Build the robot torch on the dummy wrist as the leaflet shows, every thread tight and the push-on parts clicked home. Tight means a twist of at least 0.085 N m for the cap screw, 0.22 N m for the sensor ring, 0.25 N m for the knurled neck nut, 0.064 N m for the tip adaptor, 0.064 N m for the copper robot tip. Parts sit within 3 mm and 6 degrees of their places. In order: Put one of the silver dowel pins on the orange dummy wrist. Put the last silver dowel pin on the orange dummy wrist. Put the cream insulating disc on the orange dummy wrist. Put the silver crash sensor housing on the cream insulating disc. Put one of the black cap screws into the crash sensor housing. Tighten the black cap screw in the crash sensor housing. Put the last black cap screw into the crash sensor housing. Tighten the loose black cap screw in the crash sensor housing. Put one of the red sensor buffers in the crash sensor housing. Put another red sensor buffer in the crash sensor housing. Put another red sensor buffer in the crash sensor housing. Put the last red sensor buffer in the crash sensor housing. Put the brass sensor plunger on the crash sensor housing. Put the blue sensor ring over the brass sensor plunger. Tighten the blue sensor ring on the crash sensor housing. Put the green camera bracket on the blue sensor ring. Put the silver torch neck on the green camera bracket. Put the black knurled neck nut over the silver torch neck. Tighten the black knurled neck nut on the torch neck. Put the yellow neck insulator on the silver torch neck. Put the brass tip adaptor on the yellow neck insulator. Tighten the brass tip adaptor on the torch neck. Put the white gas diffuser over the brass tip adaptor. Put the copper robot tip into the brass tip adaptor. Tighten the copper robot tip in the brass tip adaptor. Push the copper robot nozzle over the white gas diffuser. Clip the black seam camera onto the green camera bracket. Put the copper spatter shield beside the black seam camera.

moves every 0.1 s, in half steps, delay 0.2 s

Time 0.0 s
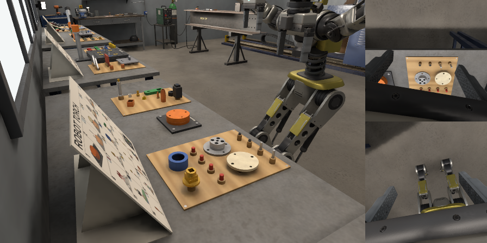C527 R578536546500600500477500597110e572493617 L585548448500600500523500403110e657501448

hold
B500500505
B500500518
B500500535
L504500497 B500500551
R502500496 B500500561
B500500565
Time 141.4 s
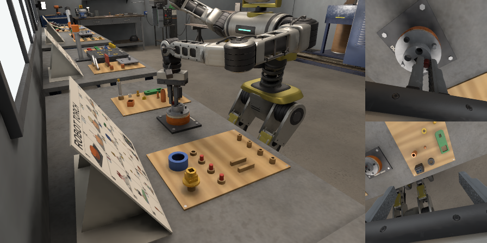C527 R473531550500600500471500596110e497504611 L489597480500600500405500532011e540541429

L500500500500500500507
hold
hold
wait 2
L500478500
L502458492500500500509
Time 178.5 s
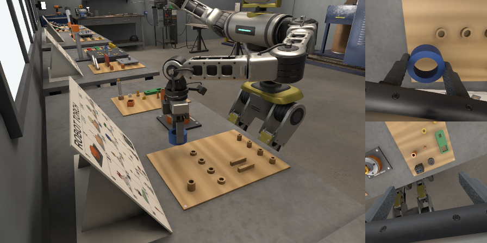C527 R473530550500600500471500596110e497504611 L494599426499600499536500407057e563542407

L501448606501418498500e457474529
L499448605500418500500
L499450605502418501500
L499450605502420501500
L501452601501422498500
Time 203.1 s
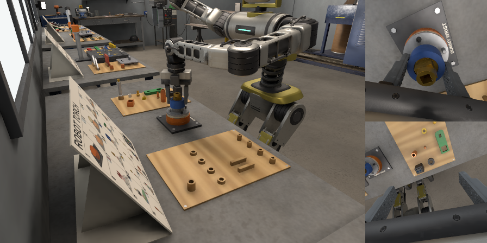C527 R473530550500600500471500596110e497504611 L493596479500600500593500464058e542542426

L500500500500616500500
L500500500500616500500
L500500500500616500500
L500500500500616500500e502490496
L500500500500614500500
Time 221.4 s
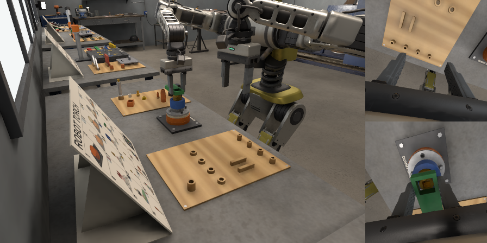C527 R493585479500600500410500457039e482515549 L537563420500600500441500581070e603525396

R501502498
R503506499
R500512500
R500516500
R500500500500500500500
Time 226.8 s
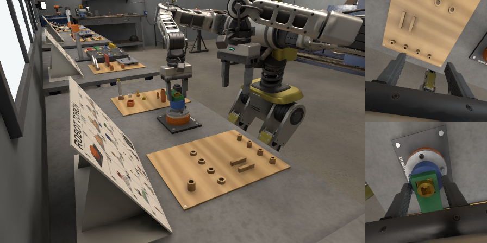C527 R493592480500600500410500457054e482518548 L537563420500600500441500581070e603525396

R499432502
R494420506500496500478
R466442532500478500500
R435476560500458500500
R418498578501450498500
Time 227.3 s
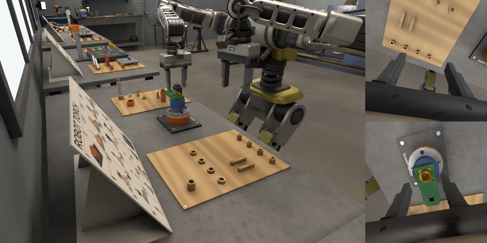C527 R492576481499600500411499453032e482511554 L537563420500600500441500581070e603525396

R416506582501448498500
R414508581500446500500
R414510581502444501500
R413510582502444501500
R414508581500446500500
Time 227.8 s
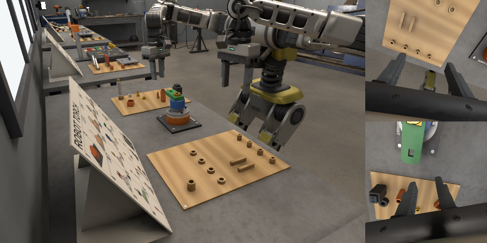C527 R469576502501600500443500418032e479517575 L537563420500600500441500581070e603525396

R414508581500446500500
R414508581499444502500e507506541
R415508579499444502500e507506533
R415506579502446501500
R416508582502446501500
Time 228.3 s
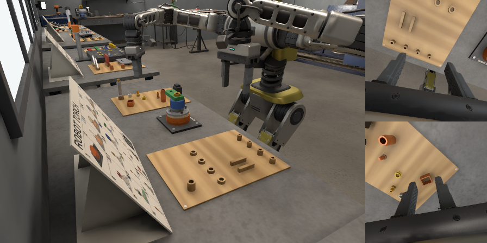C527 R445579524500600499492499400032e480520588 L537563420500600500441500581070e603525396

R418508578499446502500
R427510570499452502500
R441514557502460501500
R465524531502476501500
R486530508
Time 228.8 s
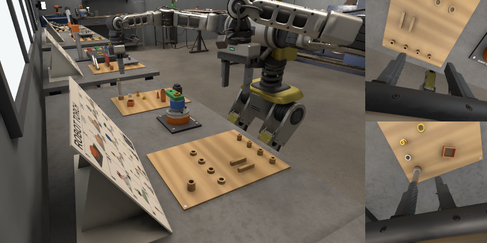C527 R424581545500600499538499407032e480525589 L537563420500600500441500581070e603525396

R497522501
hold
hold
hold
R500518500
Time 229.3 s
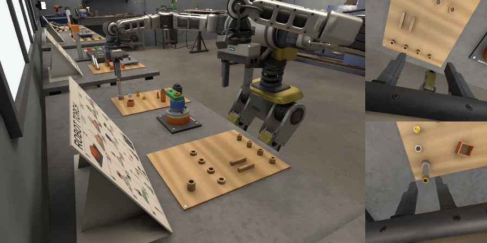C527 R420586547500600500544500410032e480527588 L537563420500600500441500581070e603525396

R500536500
R499548502
R499550502
R497546501
R500538500
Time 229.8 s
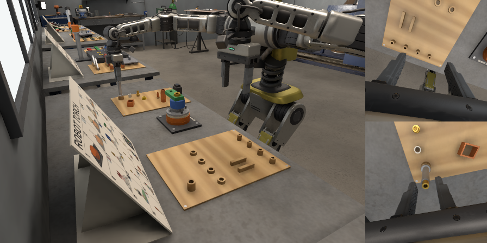C527 R420594547500600500544500410032e479531588 L537563420500600500441500581070e603525396

R500522500
hold
hold
R501500498500500500468
hold
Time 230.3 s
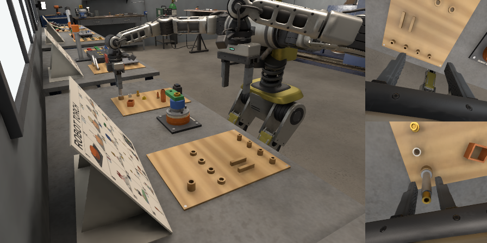C527 R420601548500600500544500410032e479533587 L537563420500600500441500581070e603525396

hold
hold
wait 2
R500478500
R500454500
R504428497
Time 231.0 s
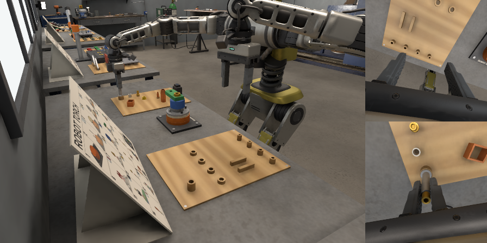C527 R420599547500600500544500410015e479532587 L536563420500600500441500581070e603525396

R512416491
R539430462
R569456433e508470511
R582470422e505472503
R583472420
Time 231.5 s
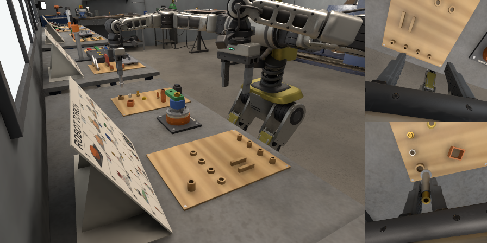C527 R429582540500600500544500410015e480524590 L537563420500600500441500581070e603525396

R584472418
R585472417
R586472419
R586472419
R584472418
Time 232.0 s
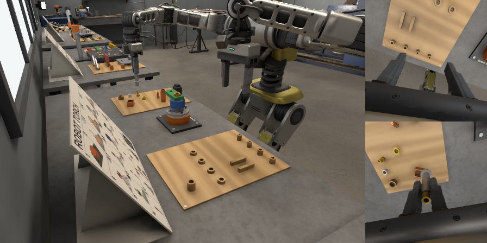C527 R452574518500600500544501410015e480519584 L537563420500600500441500581070e603525396

R584472418
R583470420e503470437
R585472421
R585472421
R582476422
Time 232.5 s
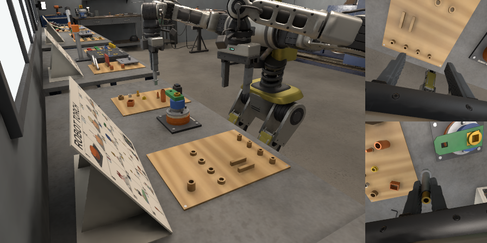C527 R475566496500600500544500410015e480512568 L537563420500600500441500581070e602525396

R573490430
R560506442498502499500
R534522467
R511530488
R501522498
